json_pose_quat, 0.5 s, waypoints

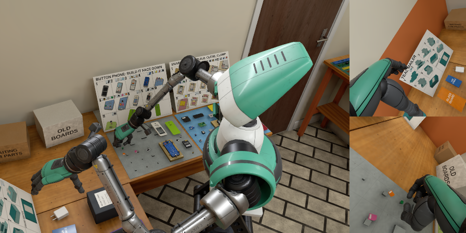R 480 -346 843, 8 -8 -99, 83 56 2, 3, tips 17 34 106, 18 60 108, 6 44 74, -10 40 66, -21 39 60. L 530 276 1293, 0 0 -100, -100 0 0, 96, tips 15 12 123, 21 -106 124, 4 -106 125, -13 -107 122, -28 -104 102. Base. Camera 237 854 2098, 0 -76 -64, -99 -8 11
{"right": {"position": [0.480, -0.346, 0.843], "rotation": [0.056, 0.471, 0.880, -0.018], "gripper": 0.003, "thumb": [0.017, 0.034, 0.106], "index": [0.018, 0.060, 0.108], "middle": [0.006, 0.044, 0.074], "ring": [-0.010, 0.040, 0.066], "little": [-0.021, 0.039, 0.060]}, "left": {"position": [0.530, 0.276, 1.293], "rotation": [0.000, 0.707, -0.707, 0.000], "gripper": 0.096, "thumb": [0.015, 0.012, 0.123], "index": [0.021, -0.106, 0.124], "middle": [0.004, -0.106, 0.125], "ring": [-0.013, -0.107, 0.122], "little": [-0.028, -0.104, 0.102]}, "base": [0.000, 0.000, 0.000]}

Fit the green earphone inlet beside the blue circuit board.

{"right": {"position": [0.476, -0.347, 0.843], "rotation": [0.020, 0.710, 0.704, -0.006], "gripper": 0.004, "ring": [-0.010, 0.040, 0.065], "little": [-0.021, 0.039, 0.059]}, "left": {"position": [0.530, 0.277, 1.293]}}
